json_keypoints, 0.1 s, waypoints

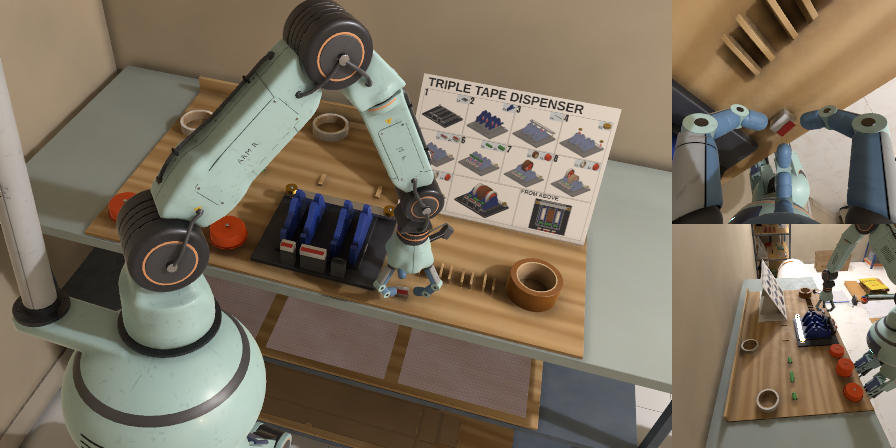R 264 -331 32, 0 0 -100, -93 -36 0, 40, tips 0 -28 132, 24 14 133, -24 14 133. Base. Camera -612 -445 1035, 69 21 -69, 32 -95 3
{"arm": {"points": [264.9, -331.6, 151.8, 292.3, -320.5, 31.7, 236.3, -342.2, 31.9], "thumb": [0.0, -28.3, 132.1], "index": [24.4, 14.0, 133.2], "middle": [-24.0, 13.8, 132.8]}, "base": [0.0, 0.0, 0.000]}

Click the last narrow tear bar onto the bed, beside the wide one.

{"arm": {"points": [259.2, -331.6, 146.3, 288.6, -325.2, 26.3, 229.8, -339.2, 26.3], "thumb": [0.0, -28.2, 132.1], "index": [24.4, 13.9, 133.2], "middle": [-24.6, 13.6, 132.7]}, "base": [0.0, -0.1, 0.000]}
